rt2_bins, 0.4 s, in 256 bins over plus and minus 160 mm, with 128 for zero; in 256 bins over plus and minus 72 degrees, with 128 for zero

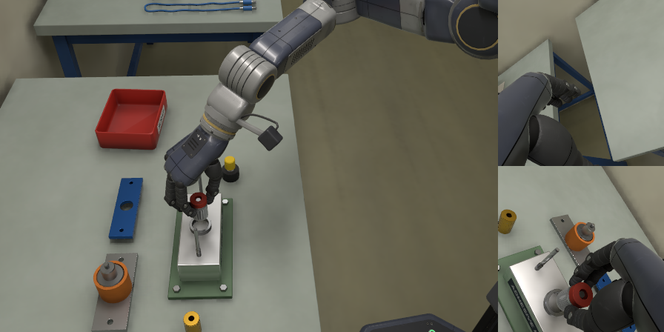R 533 -188 124, 0 0 -100, 92 39 0, 20, tips 15 27 124, 24 63 126, 6 62 125, -10 42 56, -22 42 51. L 413 302 276, 0 0 -100, -100 0 0, 96, tips 15 12 123, 21 -106 124, 4 -106 125, -13 -107 122, -28 -104 102. Base. Camera 540 358 760, -12 -69 -71, -98 18 -1

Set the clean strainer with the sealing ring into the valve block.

0 128 130 125 128 128 128 242 128 128 128 128 128 128 128 128 128 128 128 128 128 128 128 128 128 128 128 128 128 0 128 128 128 128 128 128 128 128 128 128 128 128 128 128 128 128 128 128
